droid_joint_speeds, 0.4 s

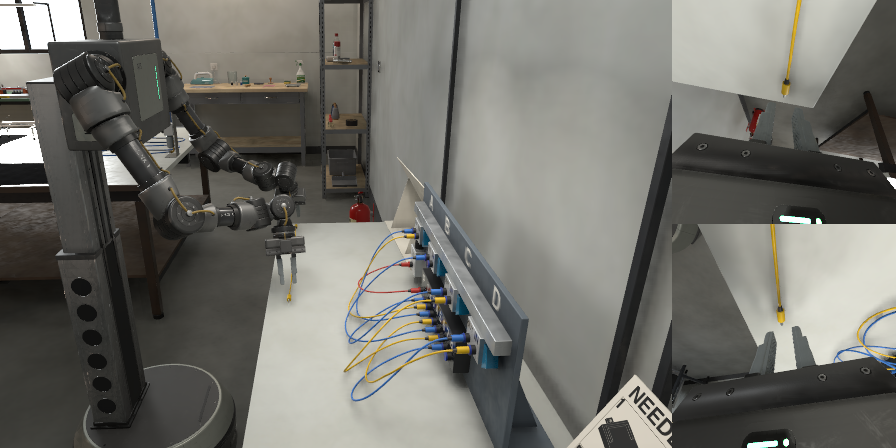R joints 27 9 -52 73 30 -100 96, 517 -207 60, 8 -42 -90, 99 15 2, 24. L joints 22 20 -44 80 27 -98 94, 514 331 65, 9 48 -87, -99 10 -5, 24. Torso joints 931. Base. Camera 602 -1486 731, 4 93 -37, 100 -4 0

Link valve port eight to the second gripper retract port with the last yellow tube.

[0.01, -0.09, 0.14, -0.16, 0.08, -0.02, 0.08, 0.79, 0.08, -0.08, -0.02, -0.25, 0.02, -0.04, 0.08, 0.78, 0.000, 0.000, 0.000, 0.000]
